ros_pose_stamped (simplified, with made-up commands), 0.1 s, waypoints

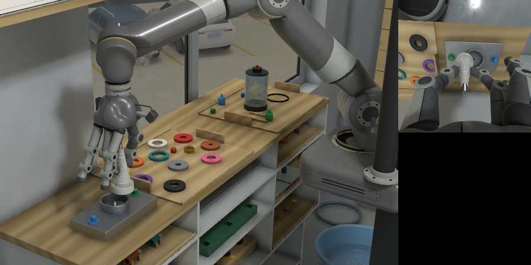R 453 508 135, 0 0 -100, -3 100 0, 21, tips 0 -23 175, 30 95 176, 0 21 178, -30 106 172. Base. Camera -487 1555 812, 52 -76 -39, -82 -57 1
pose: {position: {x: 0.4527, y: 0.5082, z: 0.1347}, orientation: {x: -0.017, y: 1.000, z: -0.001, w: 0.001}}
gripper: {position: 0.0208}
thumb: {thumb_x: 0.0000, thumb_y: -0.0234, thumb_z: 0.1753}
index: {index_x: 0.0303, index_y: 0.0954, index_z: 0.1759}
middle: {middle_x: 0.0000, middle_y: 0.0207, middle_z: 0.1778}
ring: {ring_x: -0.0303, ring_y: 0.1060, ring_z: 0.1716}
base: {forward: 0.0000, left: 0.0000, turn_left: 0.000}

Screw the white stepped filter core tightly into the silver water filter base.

pose: {position: {x: 0.4521, y: 0.5360, z: 0.1287}, orientation: {x: -0.014, y: 1.000, z: 0.001, w: 0.003}}
gripper: {position: 0.0064}
thumb: {thumb_x: 0.0000, thumb_y: -0.0050, thumb_z: 0.1685}
index: {index_x: 0.0303, index_y: 0.0951, index_z: 0.1761}
middle: {middle_x: 0.0000, middle_y: -0.0083, middle_z: 0.1648}
ring: {ring_x: -0.0303, ring_y: 0.1083, ring_z: 0.1705}
